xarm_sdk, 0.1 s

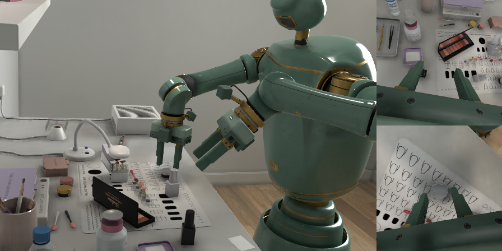R 520 20 783, 1 0 -100, -74 67 0, 44. L 532 328 922, 66 -14 -74, -21 -98 0, 60. Camera 824 1130 1243, -29 -91 -28, -96 27 10
right.set_servo_cartesian([520.3, 20.2, 782.5, -179.8, 0.3, -132.2])
right.set_gripper_position(342)
left.set_servo_cartesian([532.0, 327.8, 921.8, -179.8, -42.2, -12.2])
left.set_gripper_position(460)

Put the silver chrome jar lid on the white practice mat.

right.set_servo_cartesian([520.0, 19.9, 768.8, -179.8, 0.4, -132.2])
right.set_gripper_position(335)
left.set_servo_cartesian([532.2, 327.7, 921.7, -179.8, -42.2, -12.1])
